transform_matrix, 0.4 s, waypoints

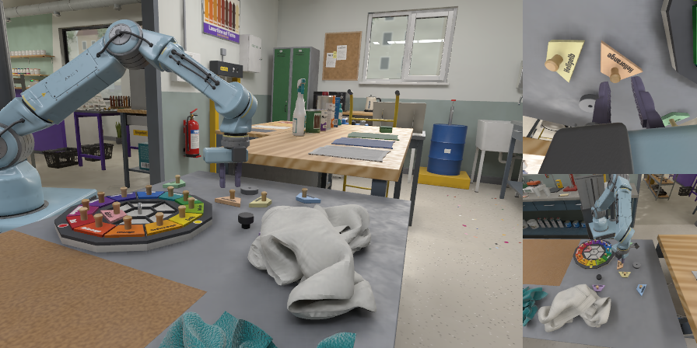R 654 -11 54, 0 0 -100, -94 -34 0, 27. Base. Camera 734 -825 268, -2 97 -23, 100 3 3
matrix: 0.338 -0.941 0.003 0.654 -0.941 -0.338 -0.003 -0.011 0.003 -0.002 -1.000 0.054; gripper: 0.027
base: 0.000 0.000 0.000

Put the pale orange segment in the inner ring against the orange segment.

matrix: 0.329 -0.944 0.002 0.656 -0.944 -0.329 -0.002 -0.013 0.003 -0.001 -1.000 0.029
